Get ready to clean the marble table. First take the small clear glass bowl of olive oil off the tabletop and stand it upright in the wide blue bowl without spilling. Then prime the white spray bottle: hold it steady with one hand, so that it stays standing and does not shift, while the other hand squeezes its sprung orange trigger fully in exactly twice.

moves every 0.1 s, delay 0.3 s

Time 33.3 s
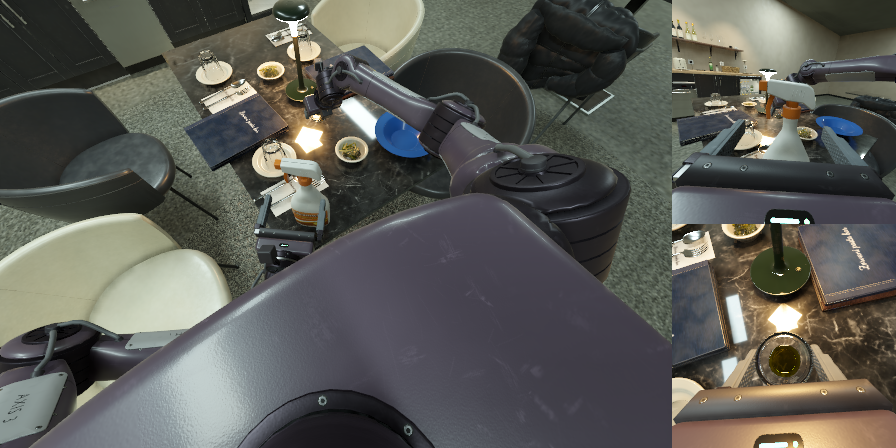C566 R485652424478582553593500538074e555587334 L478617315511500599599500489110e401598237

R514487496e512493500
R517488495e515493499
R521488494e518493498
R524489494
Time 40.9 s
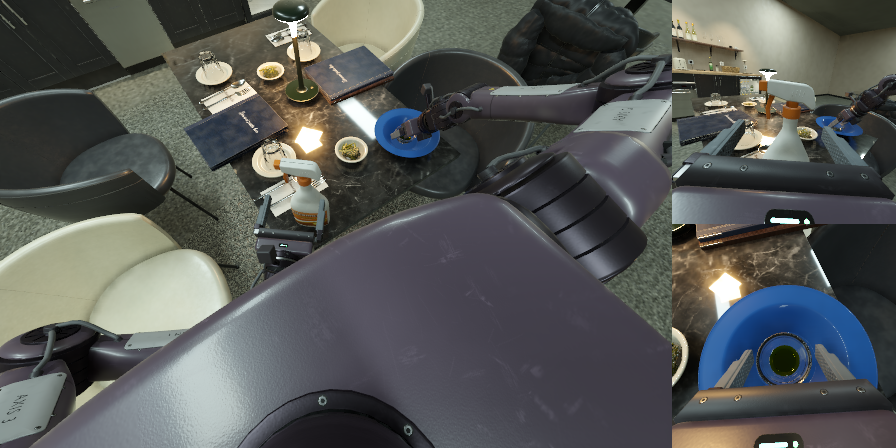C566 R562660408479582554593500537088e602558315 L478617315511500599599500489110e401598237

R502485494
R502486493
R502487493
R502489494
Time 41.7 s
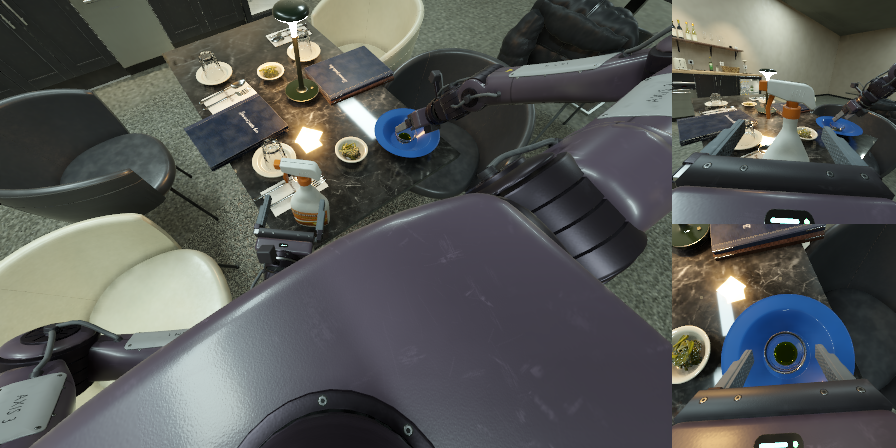C566 R563648404478582553593500538088e604545313 L478617315511500599599500489110e401598238

hold
R500497496501498501500
R500495494501497501500
R500494492501496502500
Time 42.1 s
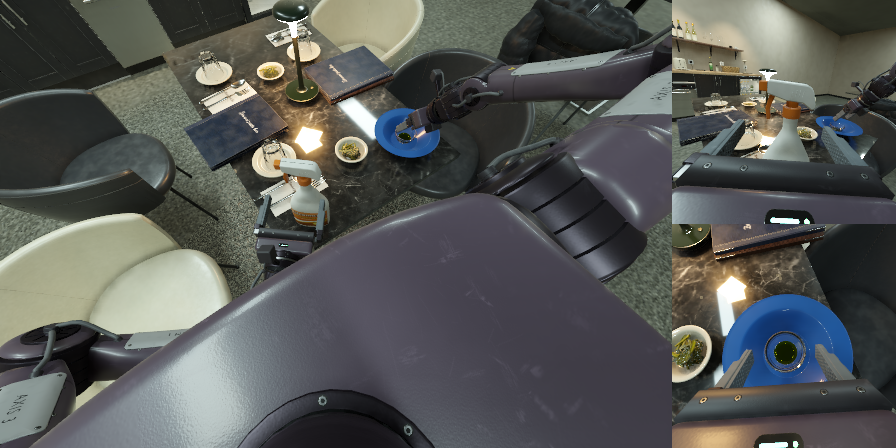C566 R563648404478582553593500538088e604544312 L478617315511500599599500489110e401598237

R498493491502495503500
R498493489503494503500
R497493487503494503500
R496493484502494503500
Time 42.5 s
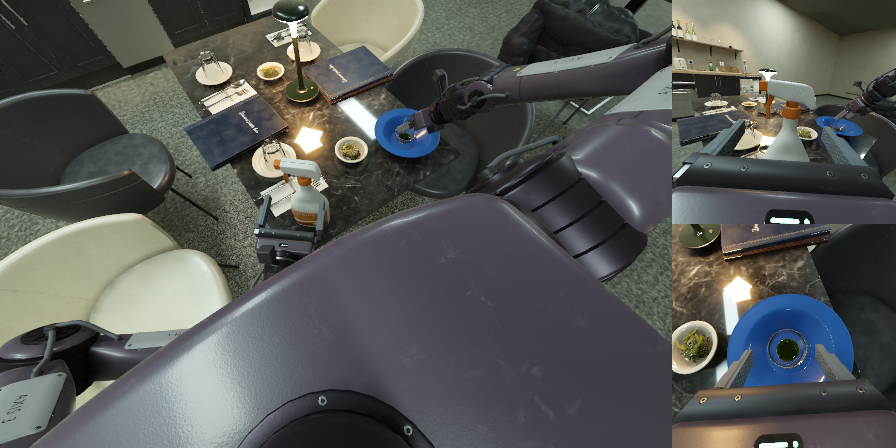C566 R563646401472580553590502543088e604540311 L478617315511500599599500489110e401598238

R495492481502493503500
R493492478503492504500
R491493476503492504500
R489493474503492504500
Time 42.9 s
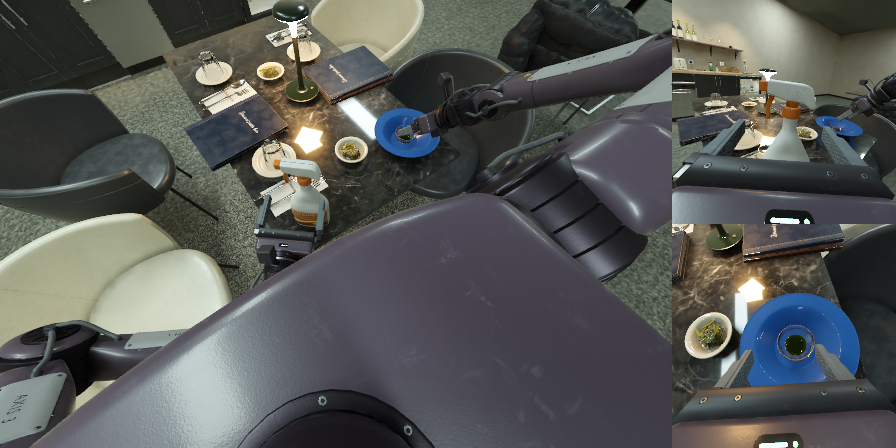C566 R562643395464577553585504552088e604533309 L478617315511500599599500489110e401598238

R487493472504491505500
R486494469504491505500
R485494467503491505500
R483495465503490505500
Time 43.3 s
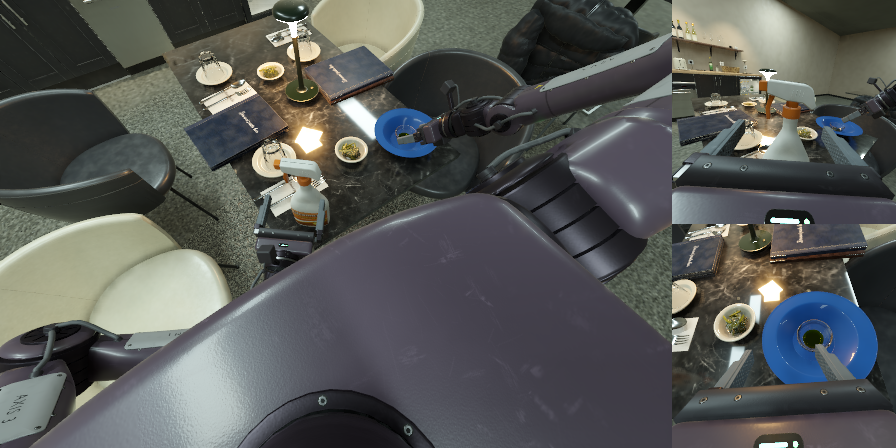C566 R557641384452572551577507563088e603528307 L478617315511500599599500489110e401598238

R480496464504490505500
R479496463504490505500
R478497462504490505500
R477498463504490505500
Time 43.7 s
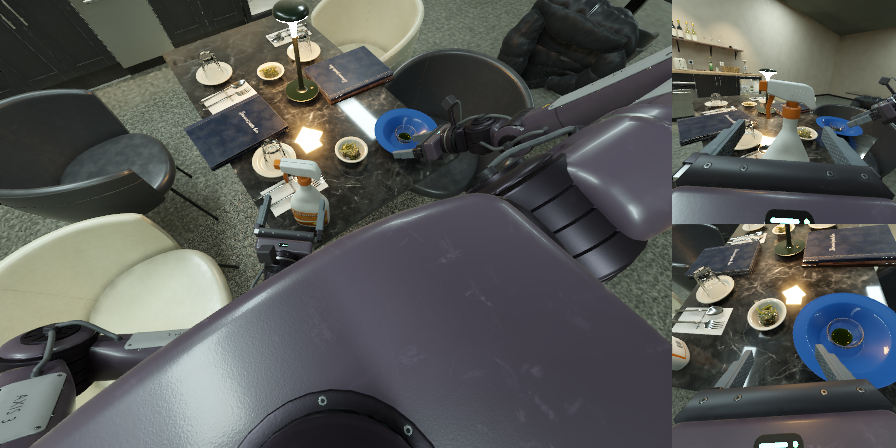C566 R550639371442566547568508573088e603525306 L478617315511500599599500489110e401598238

R476499464503490505500
R475500465503490505500
R474500467504490505500
R474500469504490505500
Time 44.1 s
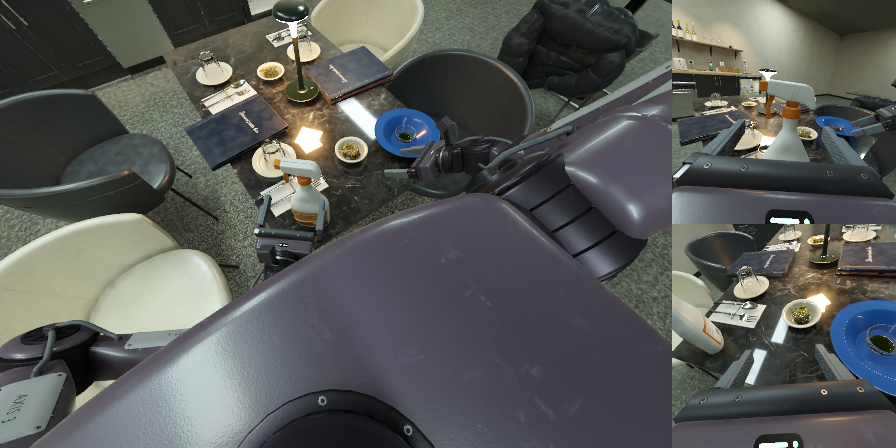C566 R540638355430559541556508583088e603525306 L478617315511500599599500489110e401598238

R474501471503490505500
R474502473503491505500
R475502477503491505500
R476503479503491504500
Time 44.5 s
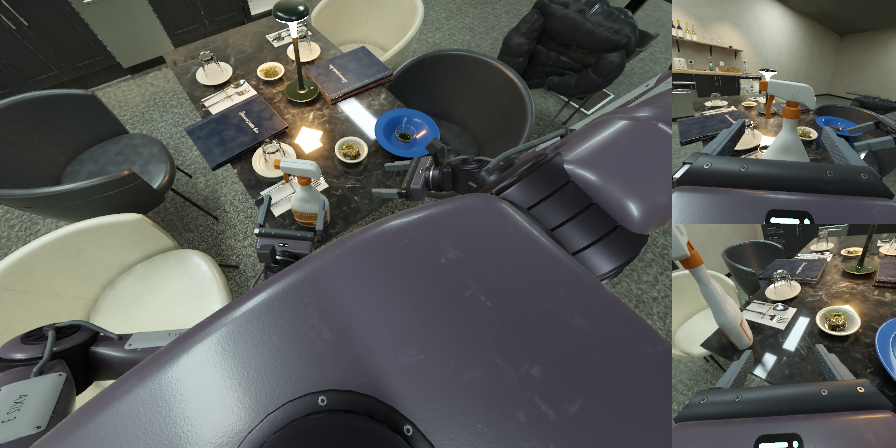C566 R527639340419550532540507591088e604531308 L478617315511500599599500489110e401598238

R477504481503492504500
R478504484503492504500
R479503487503492503500
R480503490502493503500
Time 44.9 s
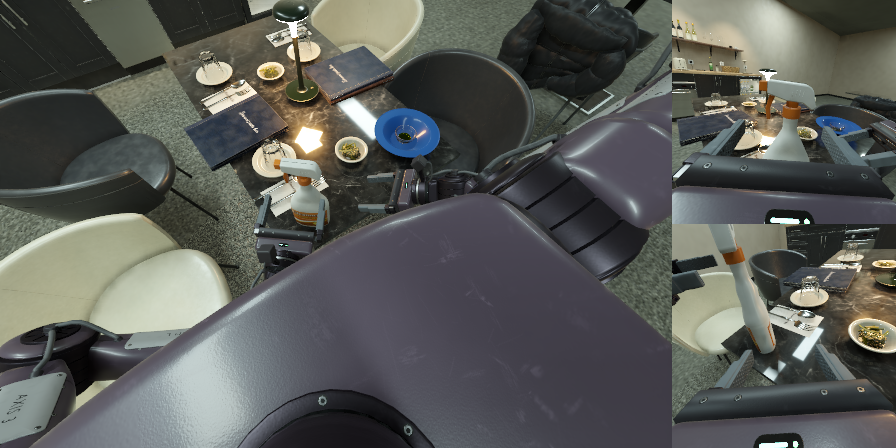C566 R517640331413543523527505596088e605540310 L478617315511500599599500489110e401598238

R482504493502494503500
R484503494502495503500
R486503496502495502500
R488503498502496502500
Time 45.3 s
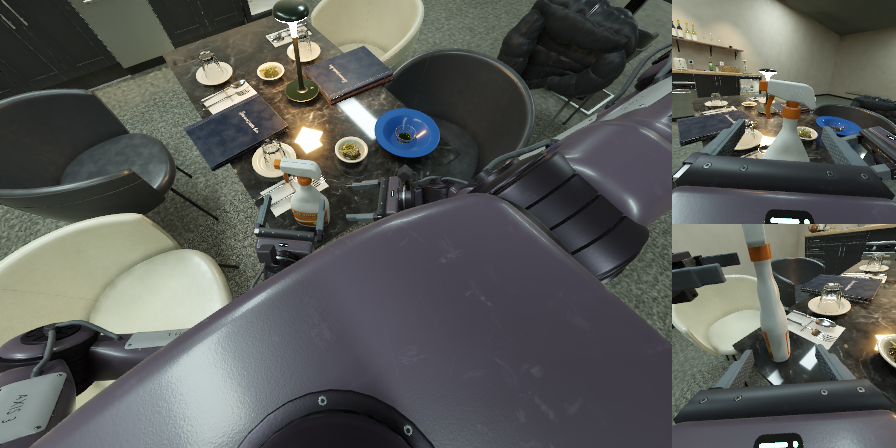C566 R508642327409538515517502599088e605547312 L478617315511500599599500489110e401598238

R490502498501497502500
R494500498501498501500
R498499499
hold
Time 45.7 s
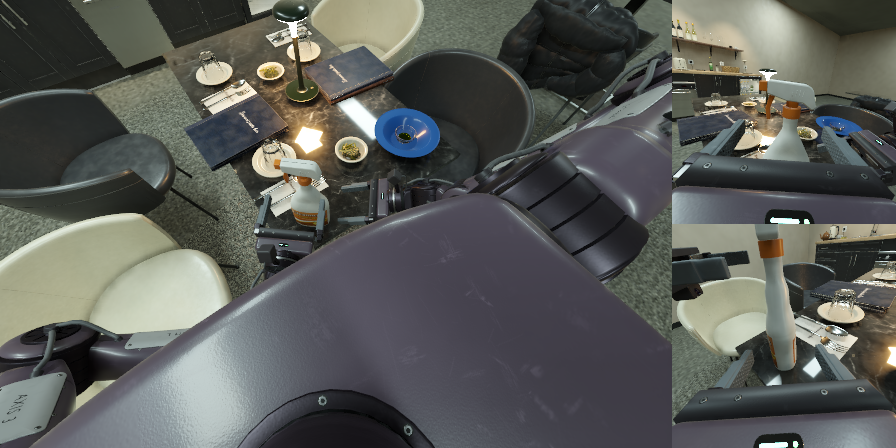C566 R502644326406534510510500599088e605553312 L478617315511500599599500489110e401598238

hold
R497501499
R493502499500500500497
R490502500500500500497
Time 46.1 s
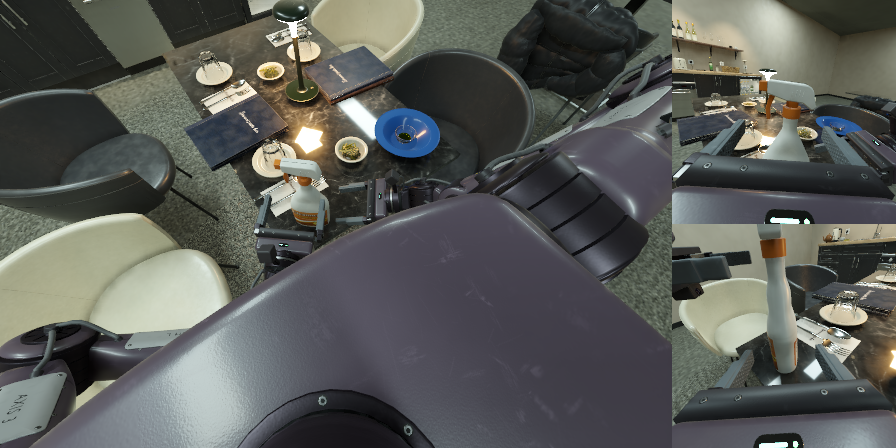C566 R502644326406534509510500600088e605553312 L478617315511500599599500489110e401598238

R489503500
R487504500
R485505500
R484505500
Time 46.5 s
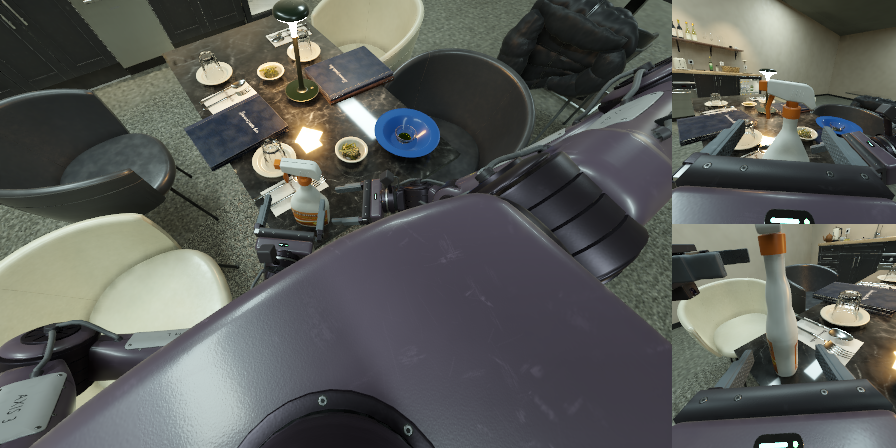C566 R498645326406534509510500600085e604557313 L478617315511500599599500489110e401598238

R484506500500500499496
R484506500
R484505500
R484505499
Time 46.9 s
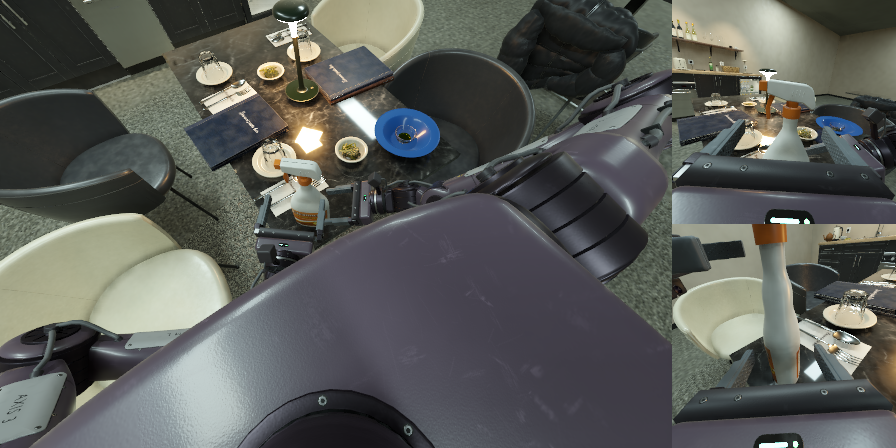C566 R492648327406534509510500600081e603562313 L478617315511500599599500489110e401598238

R485504500
R486504499
R488503499500500500497
R491503500
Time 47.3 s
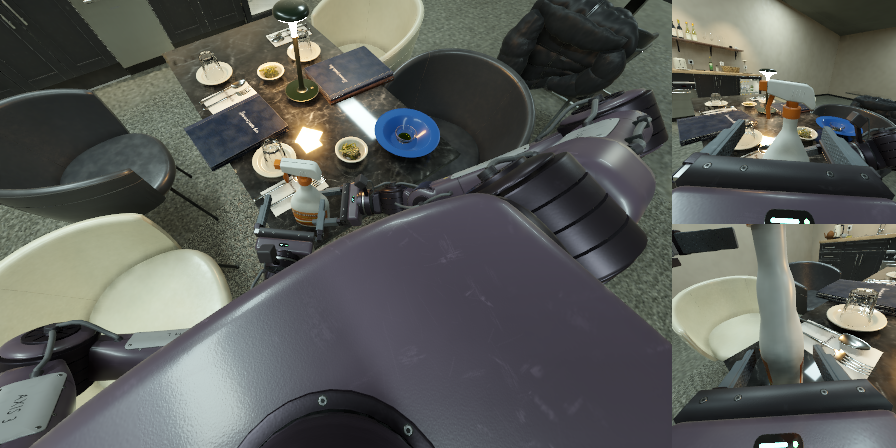C566 R485650327407534509510500600081e601569314 L478617315510500599599500490110e401598238

R493502500
R496500499
hold
hold
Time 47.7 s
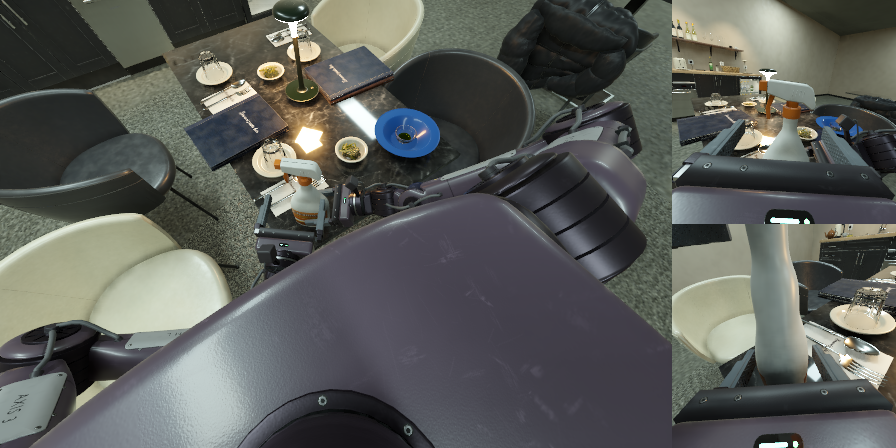C566 R480652328407534509510500600078e599574315 L478617315511500599599500489110e401598238

R500500499
hold
hold
hold
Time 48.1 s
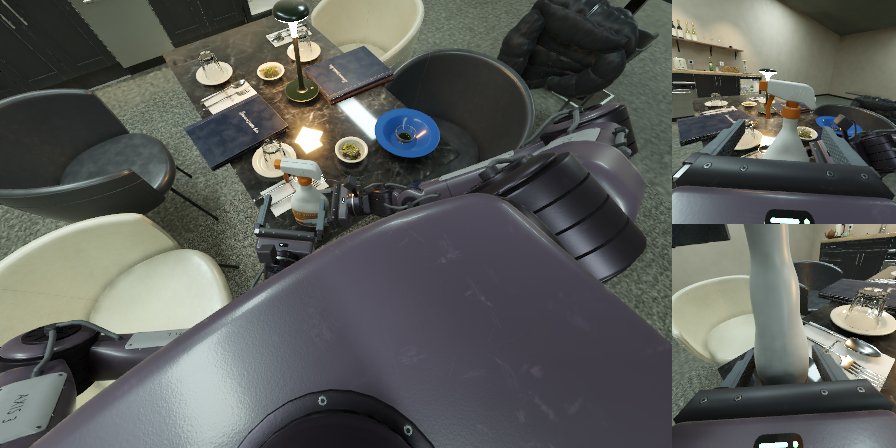C566 R479652328407534509510500600078e598575315 L478617315511500599599500489110e401598238

R500499499501500500492
hold
R500499498500500500500
hold
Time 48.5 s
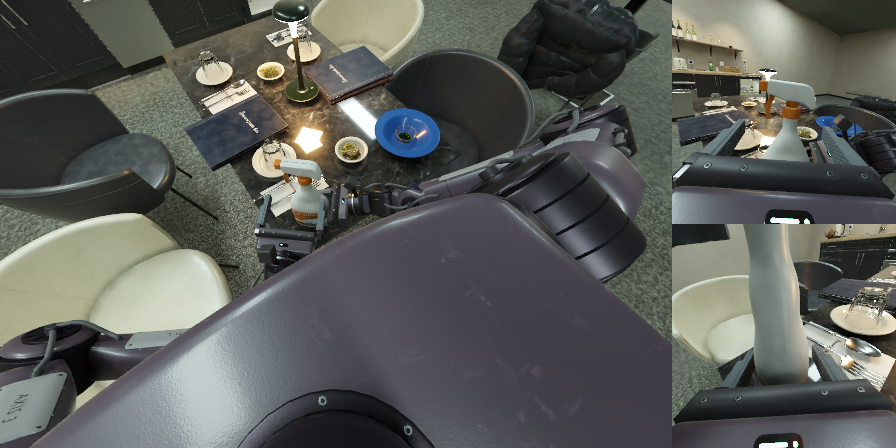C566 R479652328407534509510500600078e598575315 L478617315511500599599500489110e401598238

R500500499500500500492
hold
R500499499500500500492
hold
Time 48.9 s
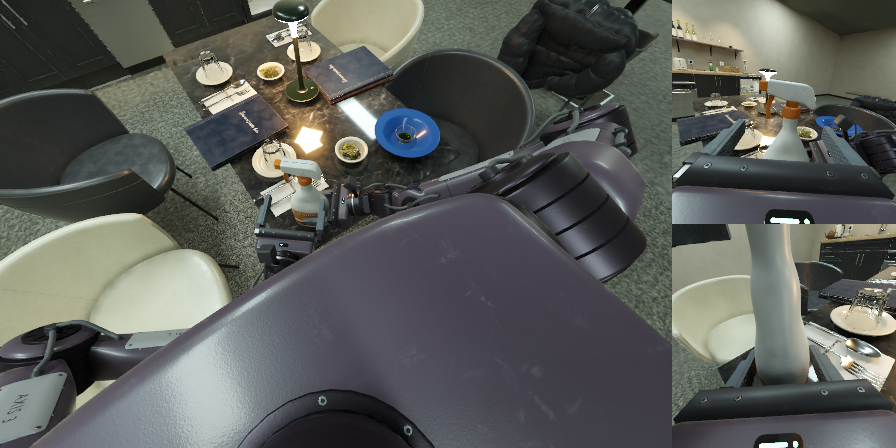C566 R479652327407534509510500600064e598575315 L478617315511500599599500489110e401598238

R500499499500500500492
hold
hold
hold
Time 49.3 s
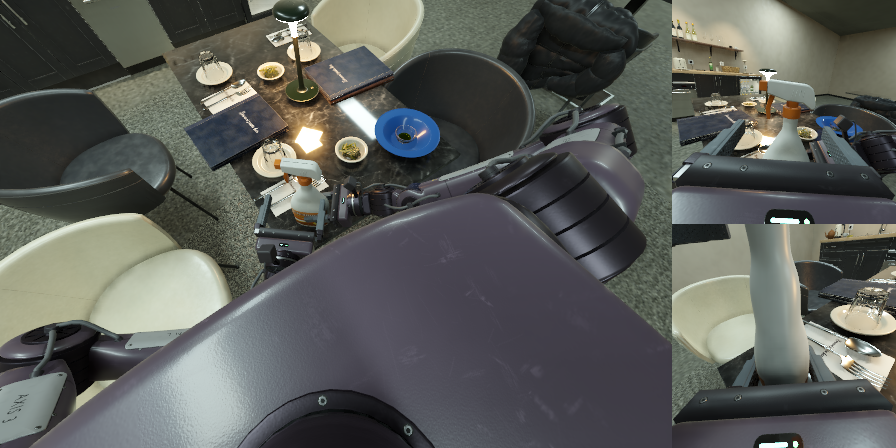C566 R479652328407534509510500600056e598575315 L478617315511500599599500489110e401598238

hold
hold
L500499501500500500497
L500500503500500500493e501503496
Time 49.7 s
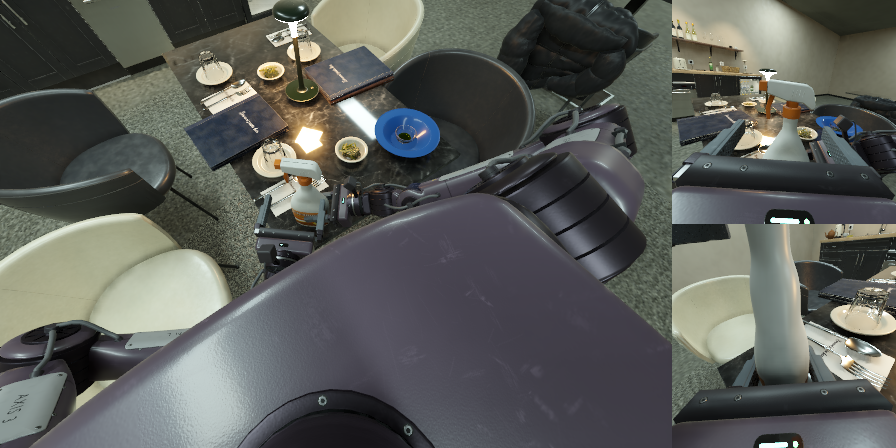C566 R479652328407534509509500600056e598575315 L478617315511500599599500489110e401598238

L500500505e501505494
L500499506500500500491e501504495
L501499508e502503497
L501500509500500500494e502503498
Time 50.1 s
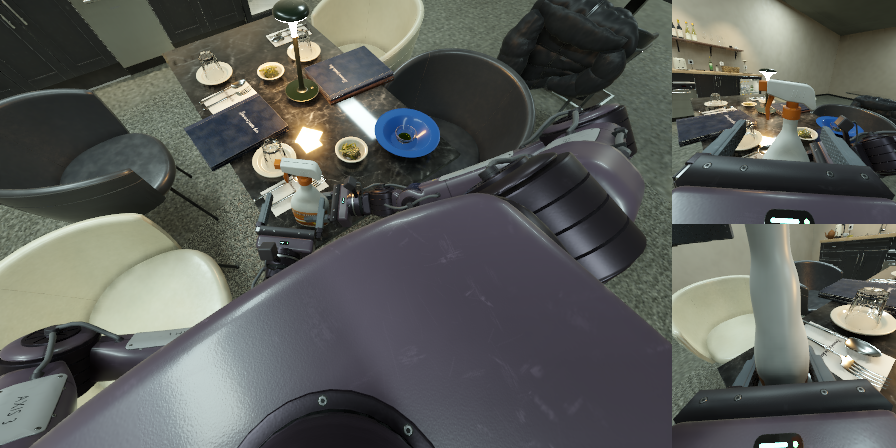C566 R479652328407534509509500600056e598575315 L478617317510500599599500490103e401599237

L501500510e503503499
L501499511500500499493e503502500
L501499511
L500500510501500500495
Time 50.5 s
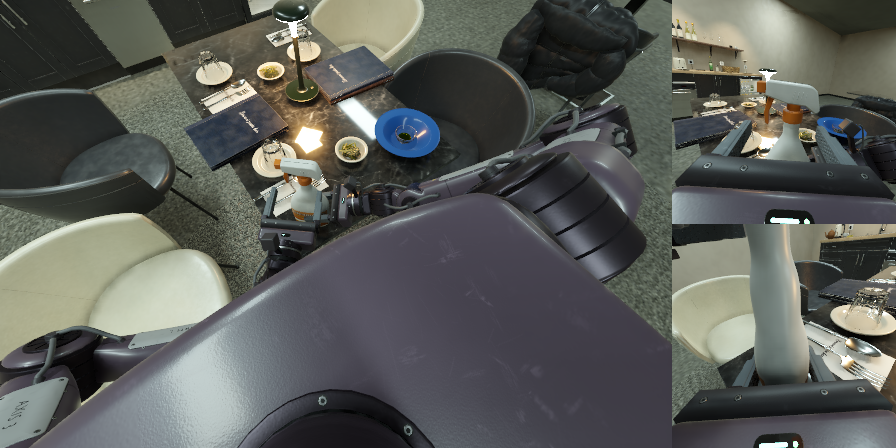C566 R479652328407534509509500600056e598575315 L478617321510500599599501490092e402601235

L500500510
L501499510500500500495
L501499509
L501500507
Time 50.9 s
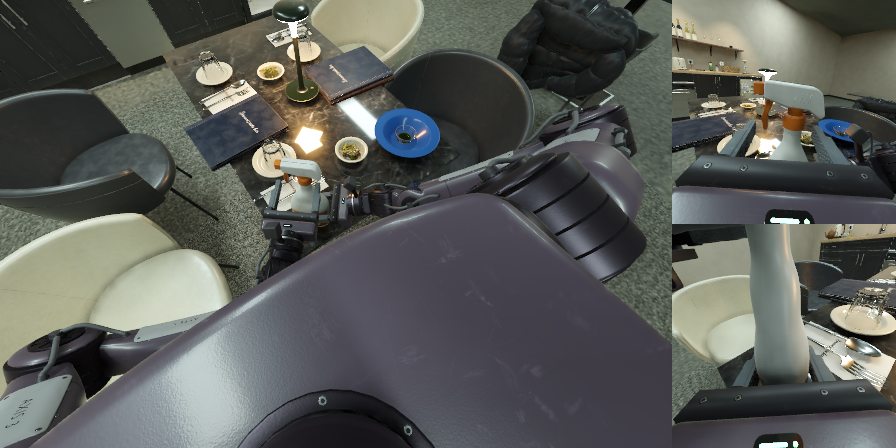C566 R483649328406534507508500600056e602572317 L482614327508500600600500492080e408598235

L501499505
L500499504
L500499502
L500499500500500500497
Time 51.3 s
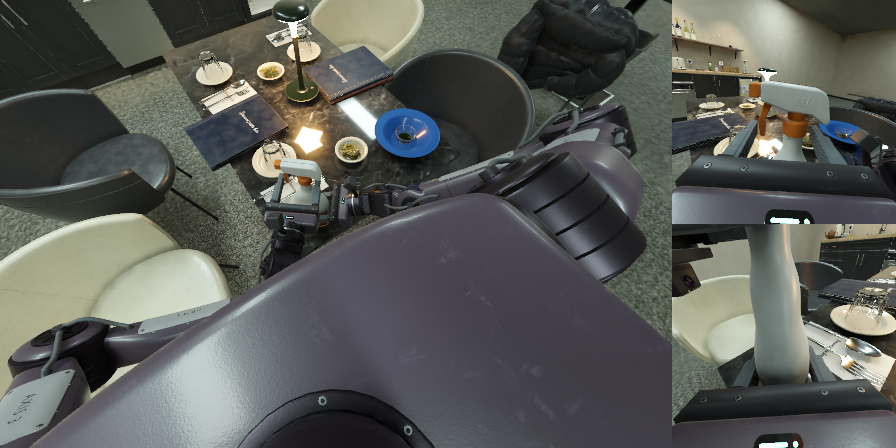C566 R483649328406534507508500600056e602572317 L483614331508500600600500492075e409598237

hold
hold
hold
hold
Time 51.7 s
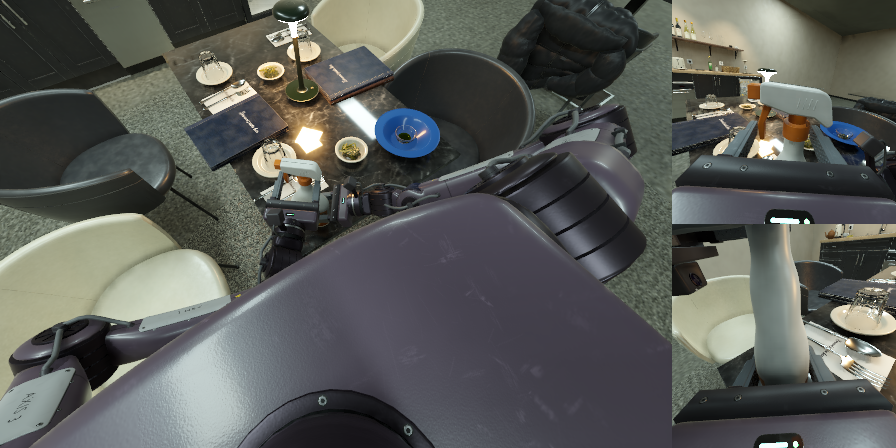C566 R483649328406534507508500600056e602572317 L483614332508500600600500492075e409598238

hold
hold
L500499498500500500495
hold
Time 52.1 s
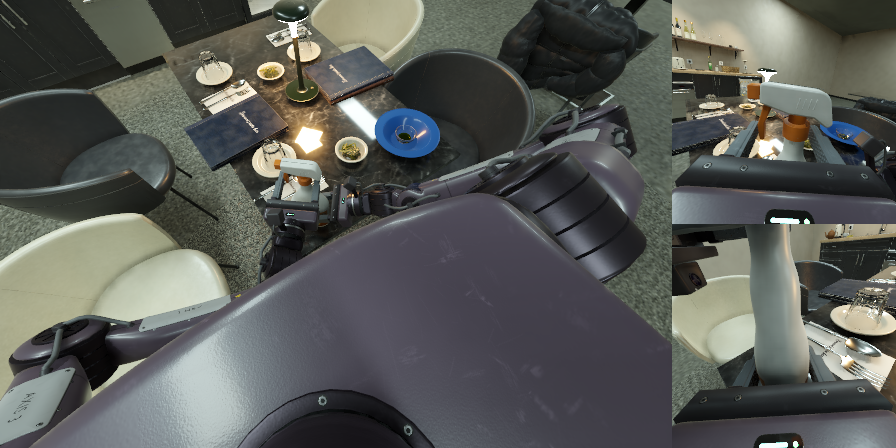C566 R483649328406534507508500600056e602572317 L483614332508500600600500492072e409598238

hold
hold
L500500499500500500494
hold
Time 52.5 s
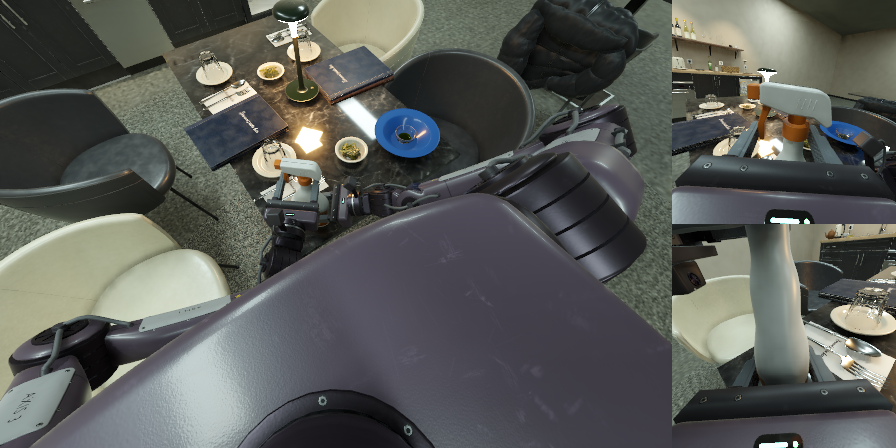C566 R483649328406534507508500600056e602572317 L483614332508500600600500492067e409598238

L500500498
hold
L500500498500500500492
hold
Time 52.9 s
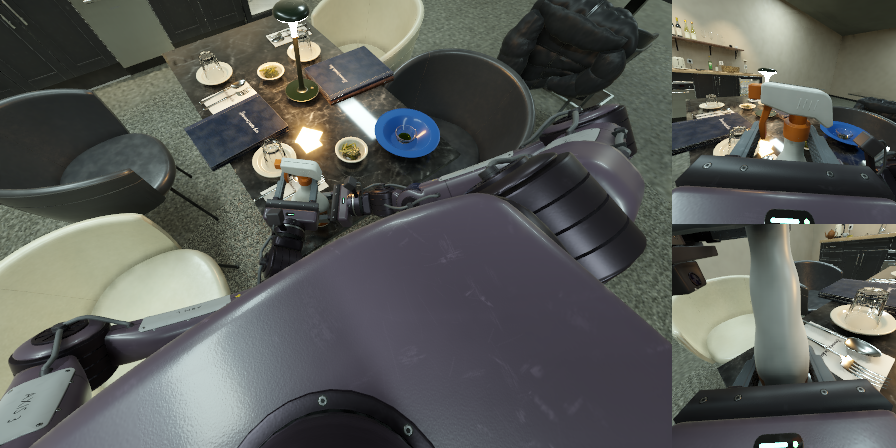C566 R483649328406534507508500600056e602572317 L483614332508500600600500492062e409598238

R500499499 L499499499
hold
L499499499501500501493
L500499499
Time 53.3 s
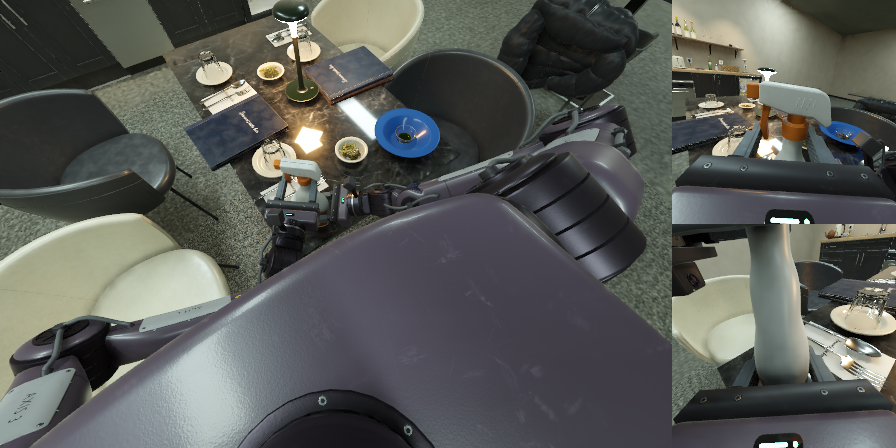C566 R483649328406534507508500600056e602572317 L483614332508500600600499492058e409598238

L500499499500500501490
L501499499500500501490
hold
L501499498
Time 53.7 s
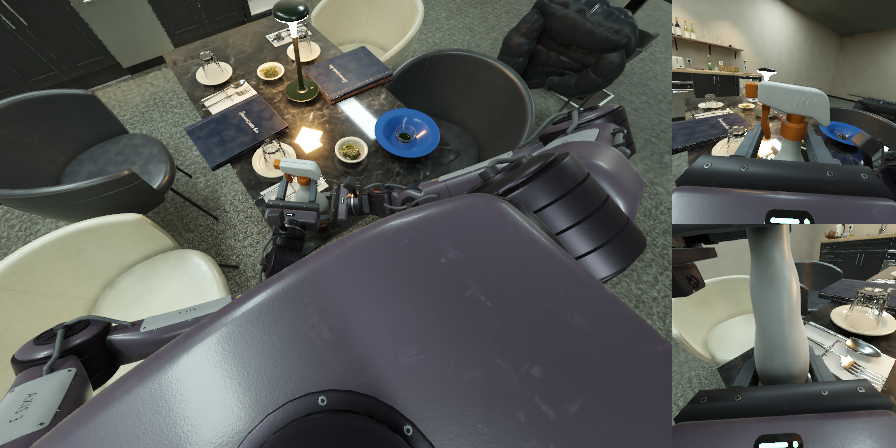C566 R482649328406534507508500600056e602572317 L483614332508500600600499492051e410598238

L501499498501500501492
L502499498
hold
hold
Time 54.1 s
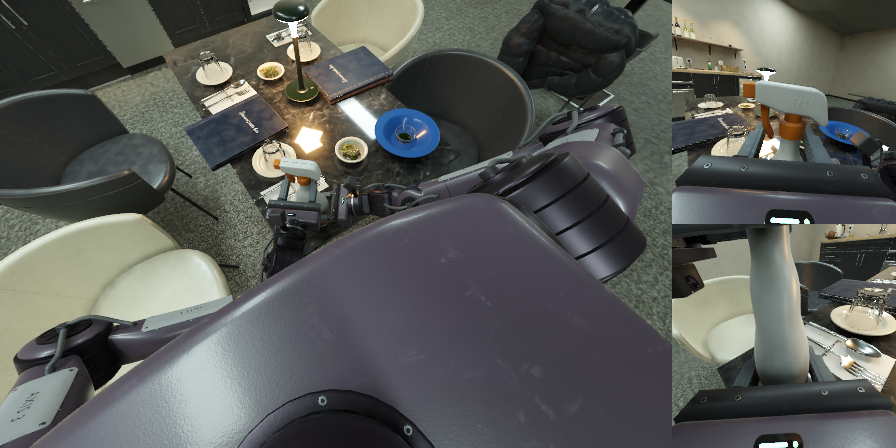C566 R483649328406534507508500600056e602572317 L484614332508500600600500492051e410598238

hold
hold
L500499499500500500490
hold
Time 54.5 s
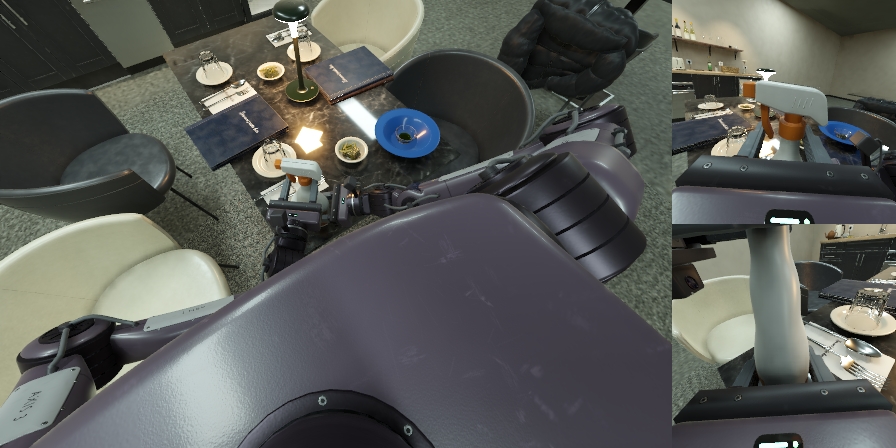C566 R483649328406534507508500600056e602572317 L484614332508500600600500492051e411598238

hold
hold
hold
hold
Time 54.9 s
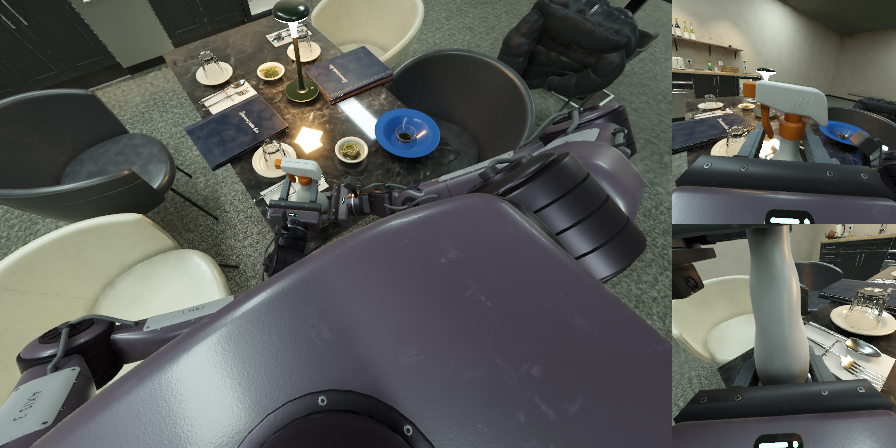C566 R483649328406534507508500600056e602572317 L484614332508500600600500492050e411598238

hold
L500499498500500500507
hold
hold
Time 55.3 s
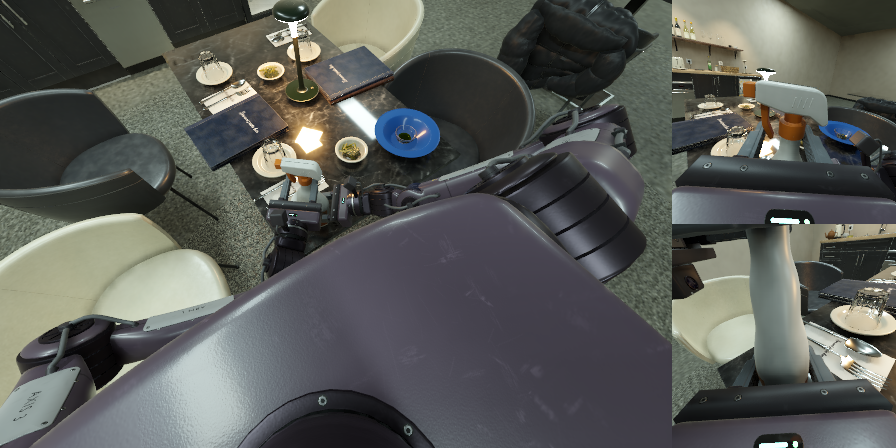C566 R483649328406534507508500600056e602572317 L484614332508500600600500492050e411598238

hold
hold
hold
L500499499500500501514
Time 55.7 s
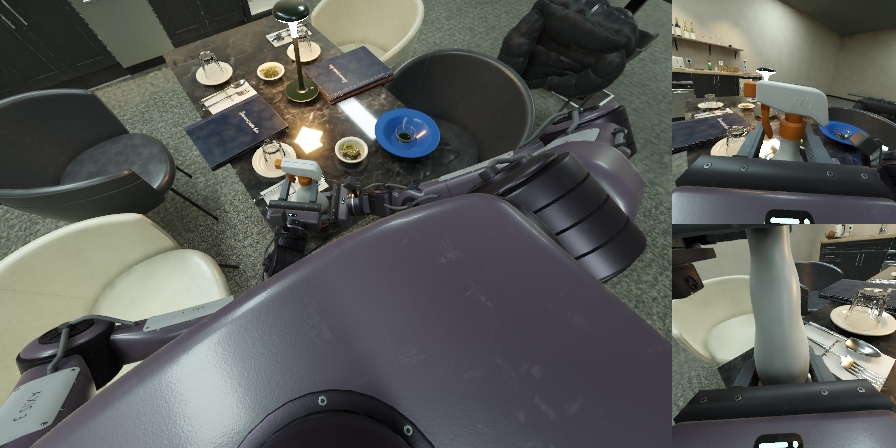C566 R483649328406534507508500600056e602572317 L484614332508500600600499492051e410598238

hold
L499500498500500500492
hold
L499499499500500500496
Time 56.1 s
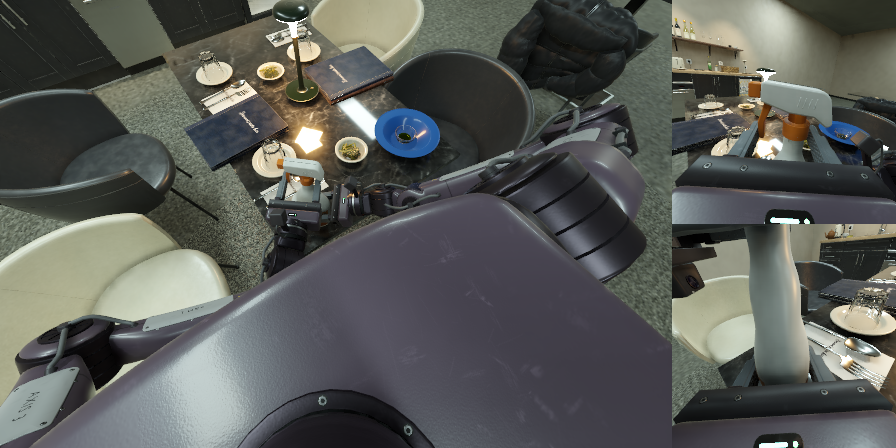C566 R483649328406534507508500600056e602571317 L484614332508500600600500492066e410598238

L499499499
L498499499501500500503
hold
hold
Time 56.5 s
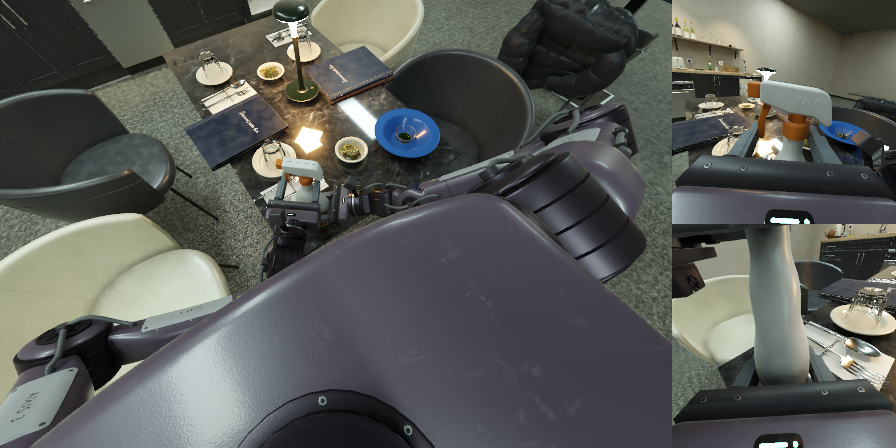C566 R483649328406535507508500600056e602571317 L484614332508500600600500492061e410598238

hold
hold
hold
L499499498500500500495
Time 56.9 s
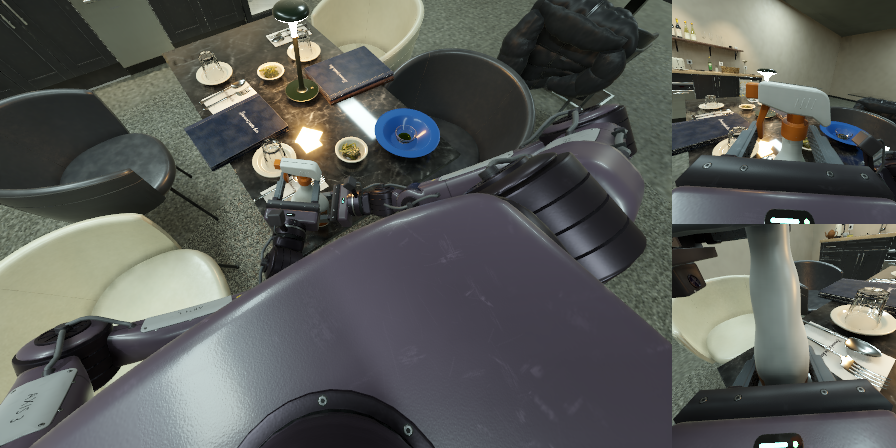C566 R483649328406535507508500600056e602572317 L483614332508500600600500492068e410598238

hold
hold
hold
hold
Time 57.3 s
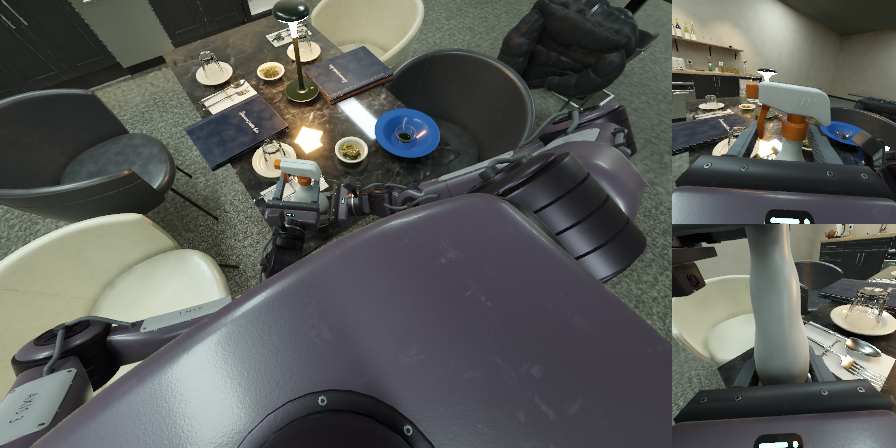C566 R483649328406535507508500600056e602572317 L483614332508500600600500492068e410598237

hold
L501500499500500500494
hold
hold
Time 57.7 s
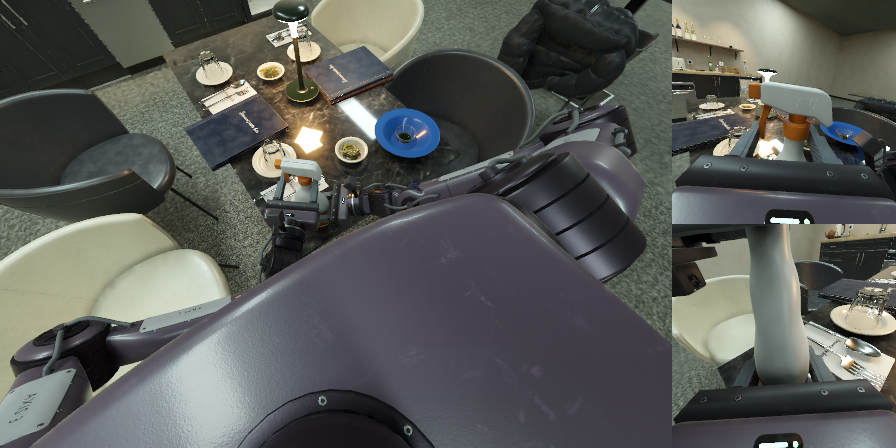C566 R483649328406534507508500600056e602572317 L483614332508500600600500492064e410598237

L500499498500500500492
hold
L500498499500500501490
L500498499500500501490
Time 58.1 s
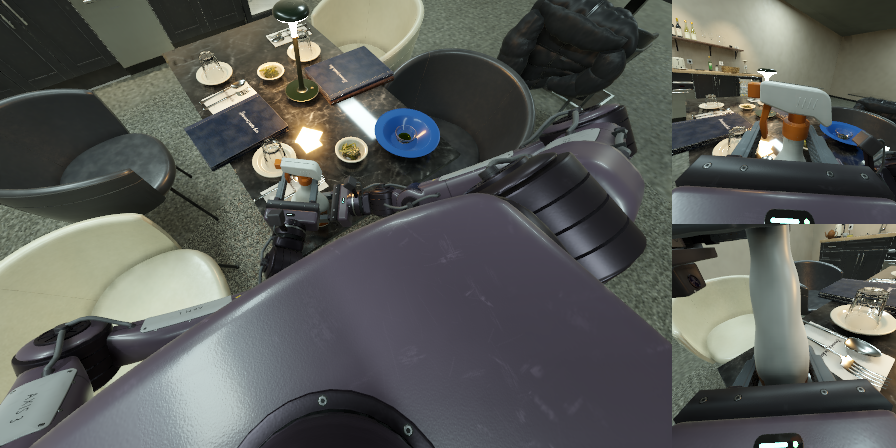C566 R483649328406534507508500600056e602572317 L483614332508500600600499492056e410598238

L500498499501500501490
L500498499501500501490e500497504
L500498499500500501490
L500498499
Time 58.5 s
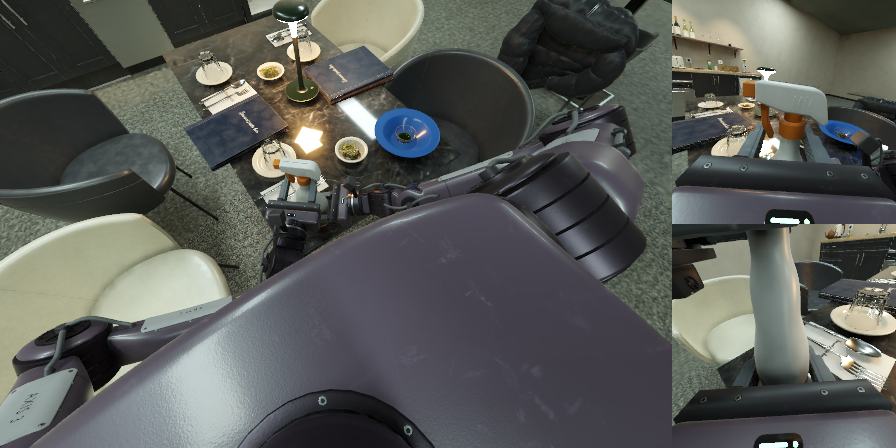C566 R483649328406534507508500600056e602572317 L484614332508500600600500492050e410598237

hold
L500498498501500500500
hold
hold
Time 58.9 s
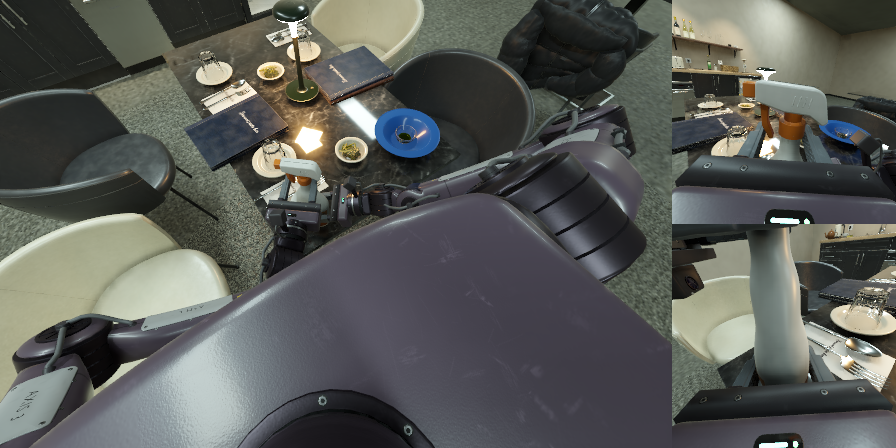C566 R483649328406534507508500600056e602572317 L484615332508501600600500492050e410598238

hold
hold
hold
hold
